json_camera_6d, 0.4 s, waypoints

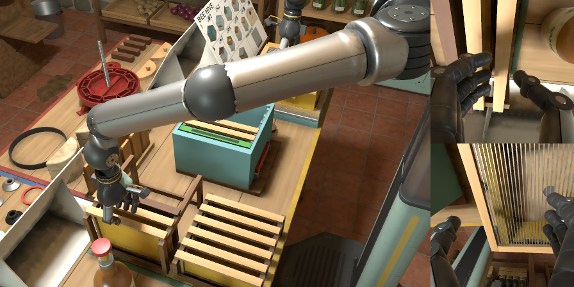R 251 -309 1538, -8 82 56, 45 -48 76, 110, tips 0 -65 145, 23 63 147, 0 63 147, -23 63 147. L -243 179 1097, 2 68 73, -37 68 -63, 27, tips 0 23 145, 23 -22 146, 0 -22 146, -23 -22 146. Base. Camera 1084, -1 -72 -69
{"right": {"position": [0.251, -0.309, 1.538], "rotation": [-0.891, -0.312, 0.330, 0.447, -0.477, 0.757], "gripper": 0.110, "thumb": [0.000, -0.065, 0.145], "index": [0.023, 0.063, 0.147], "middle": [0.000, 0.063, 0.147], "ring": [-0.023, 0.063, 0.147]}, "left": {"position": [-0.243, 0.179, 1.097], "rotation": [0.929, 0.254, -0.267, -0.368, 0.683, -0.631], "gripper": 0.027, "thumb": [0.000, 0.023, 0.145], "index": [0.023, -0.022, 0.146], "middle": [0.000, -0.022, 0.146], "ring": [-0.023, -0.022, 0.146]}, "base": [0.000, 0.000, 0.000]}

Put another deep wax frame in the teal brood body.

{"right": {"position": [0.252, -0.309, 1.538], "rotation": [-0.891, -0.311, 0.331, 0.447, -0.476, 0.757], "gripper": 0.110, "thumb": [0.000, -0.065, 0.145], "index": [0.023, 0.063, 0.147], "middle": [0.000, 0.063, 0.147], "ring": [-0.023, 0.063, 0.147]}, "left": {"position": [-0.241, 0.206, 1.123], "rotation": [0.930, 0.252, -0.270, -0.368, 0.684, -0.630], "gripper": 0.027, "thumb": [0.000, 0.021, 0.145], "index": [0.023, -0.021, 0.146], "middle": [0.000, -0.021, 0.147], "ring": [-0.023, -0.022, 0.146]}, "base": [0.000, 0.000, 0.000]}
